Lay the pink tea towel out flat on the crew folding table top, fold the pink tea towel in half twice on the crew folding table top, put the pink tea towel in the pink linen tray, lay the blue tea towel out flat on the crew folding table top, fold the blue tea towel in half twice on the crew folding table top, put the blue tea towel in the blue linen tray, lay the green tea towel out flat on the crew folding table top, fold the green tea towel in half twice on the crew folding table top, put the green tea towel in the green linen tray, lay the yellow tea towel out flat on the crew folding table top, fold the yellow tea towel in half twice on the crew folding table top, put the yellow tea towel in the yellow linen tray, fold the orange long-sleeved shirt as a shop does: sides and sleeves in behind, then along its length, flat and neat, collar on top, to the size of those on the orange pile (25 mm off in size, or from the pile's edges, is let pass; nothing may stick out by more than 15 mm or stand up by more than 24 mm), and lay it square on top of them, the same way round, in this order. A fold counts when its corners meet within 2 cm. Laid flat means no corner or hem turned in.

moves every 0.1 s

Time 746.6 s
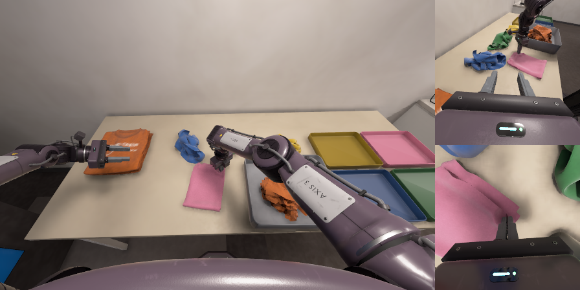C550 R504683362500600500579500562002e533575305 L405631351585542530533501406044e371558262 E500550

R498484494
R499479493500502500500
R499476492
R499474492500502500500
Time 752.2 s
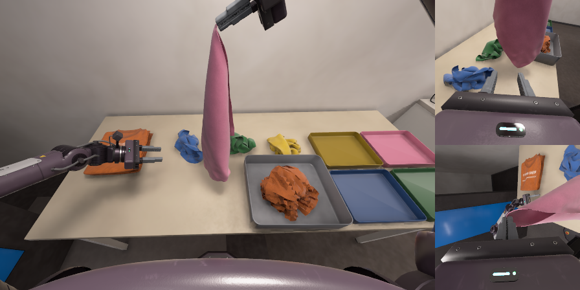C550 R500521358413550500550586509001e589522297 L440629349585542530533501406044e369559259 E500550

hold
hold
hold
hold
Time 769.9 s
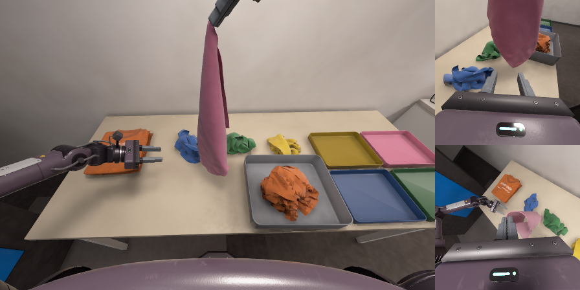C550 R497521360436575517558532575001e577490276 L440628349585542530533501406044e369559259 E500550

hold
hold
hold
hold
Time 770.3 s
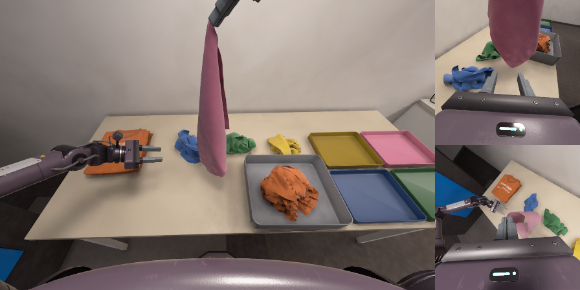C550 R497521360436575517558532575001e577490276 L440628349585542530533501406044e369559259 E500550

hold
hold
hold
hold
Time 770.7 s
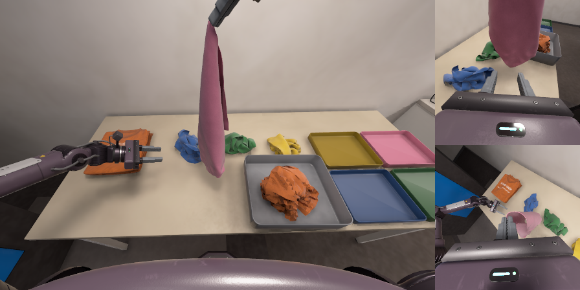C550 R497521360436575517558532575001e577490276 L440628349585542530533501406044e369559259 E500550

hold
hold
hold
hold
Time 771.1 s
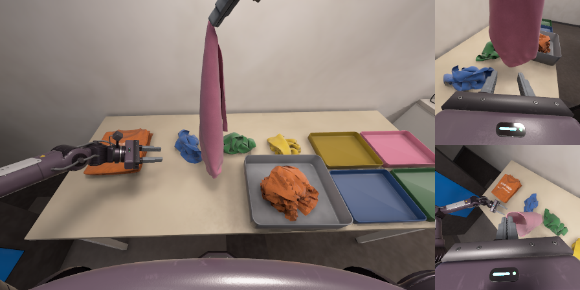C550 R497521360436575517558532575001e577490276 L440628349585542530533501406044e369559259 E500550

hold
hold
hold
hold
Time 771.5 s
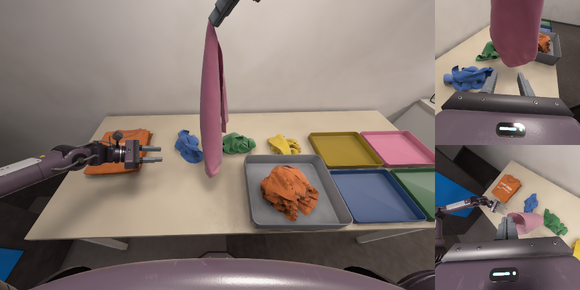C550 R497521360436575517558532575001e577490276 L440628349585542530533501406044e369559259 E500550

hold
hold
hold
hold
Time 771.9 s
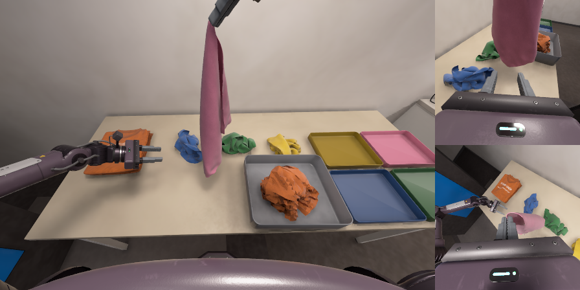C550 R497521360436575517558532575001e577490276 L440628349585542530533501406044e369559259 E500550

hold
hold
hold
hold
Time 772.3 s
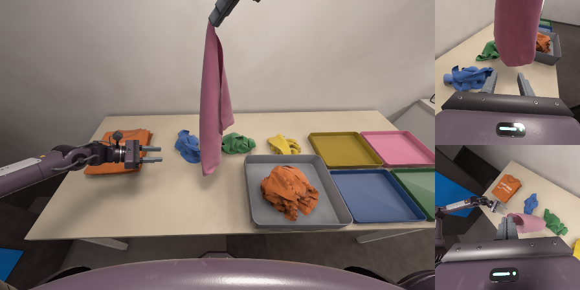C550 R497521360436575517558532575001e577490276 L440628349585542530533501406044e369559259 E500550

hold
hold
hold
hold
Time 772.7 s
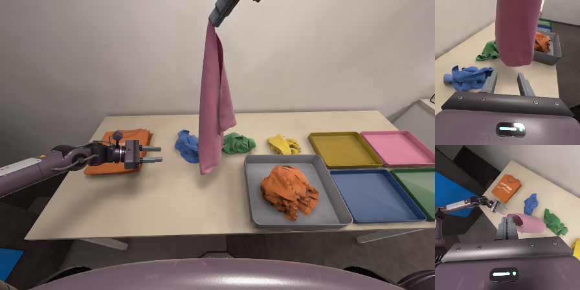C550 R497521360436575517558532575001e577490276 L440628349585542530533501406044e369559259 E500550

hold
hold
hold
hold
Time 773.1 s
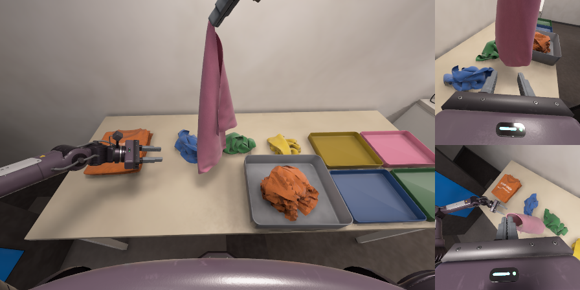C550 R497521360436575517558532575001e577490276 L440628349585542530533501406044e369559259 E500550

hold
hold
hold
hold
hold
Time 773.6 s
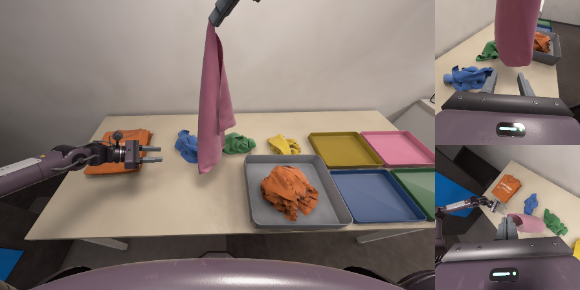C550 R497521360436575517558532575001e577490276 L440628349585542530533501406044e369559259 E500550

hold
hold
hold
hold
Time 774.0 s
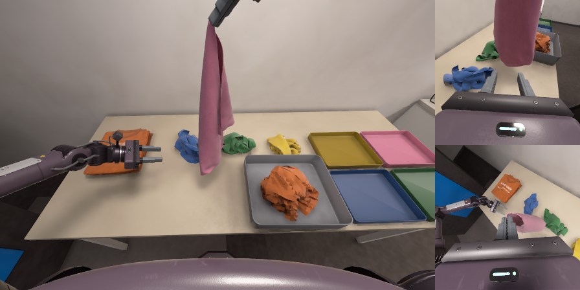C550 R497521360436575517558532575001e577490276 L440628349585542530533501406044e369559259 E500550

hold
hold
hold
hold
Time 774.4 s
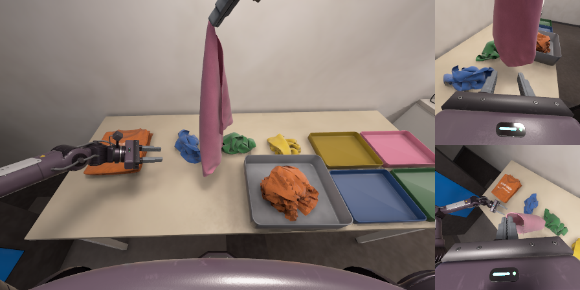C550 R497521360436575517558532575001e577490276 L440628349585542530533501406044e369559259 E500550

hold
hold
hold
hold
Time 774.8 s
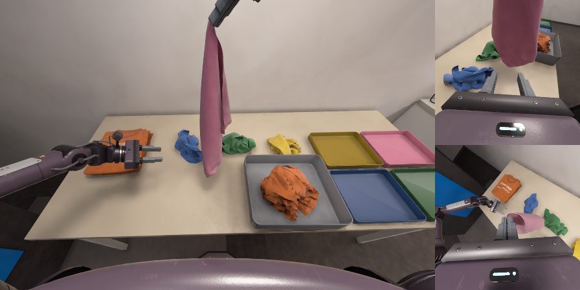C550 R497521360436575517558532575001e577490276 L440628349585542530533501406044e369559259 E500550

hold
hold
hold
hold
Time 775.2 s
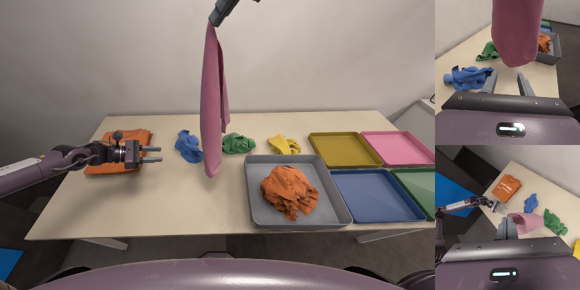C550 R497521360436575517558532575001e577490276 L440628349585542530533501406044e369559259 E500550

hold
hold
hold
hold
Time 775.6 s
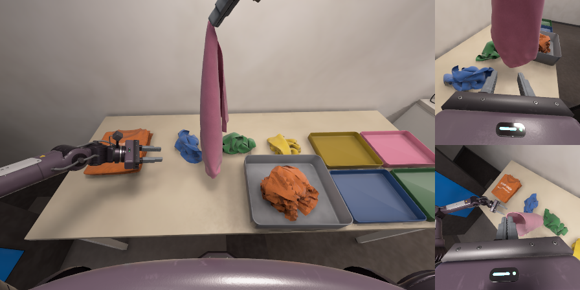C550 R497521360436575517558532575001e577490276 L440628349585542530533501406044e369559259 E500550

hold
hold
hold
hold
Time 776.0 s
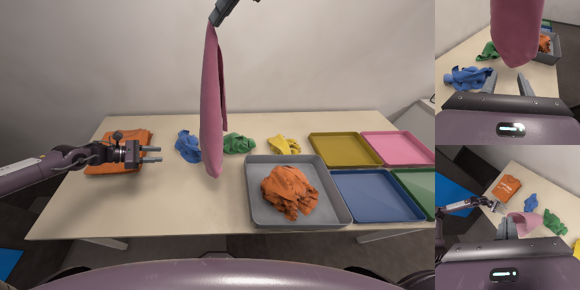C550 R497521360436575517558532575001e577490276 L440628349585542530533501406044e369559259 E500550

hold
hold
hold
hold
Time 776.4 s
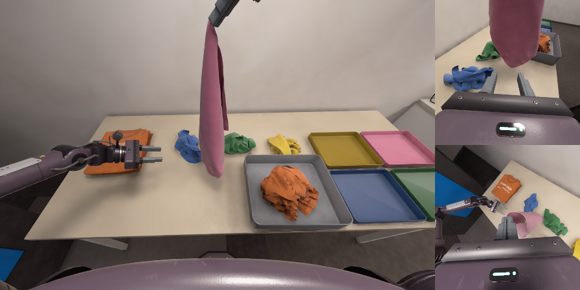C550 R497521360436575517558532575001e577490276 L440628349585542530533501406044e369559259 E500550

hold
hold
hold
hold
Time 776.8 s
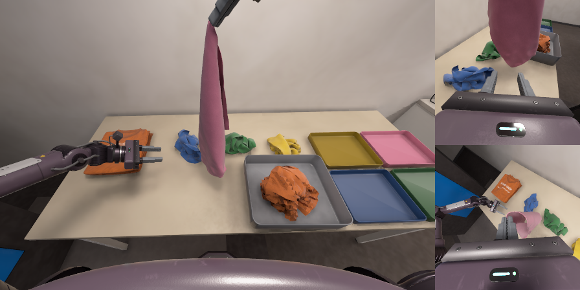C550 R497521360436575517558532575001e577490276 L440628349585542530533501406044e369559259 E500550

hold
hold
hold
hold
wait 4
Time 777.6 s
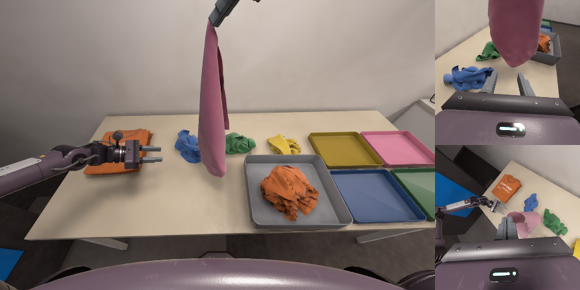C550 R497521360436575517558532575001e577490276 L440628349585542530533501406044e369559259 E500550

hold
hold
hold
hold
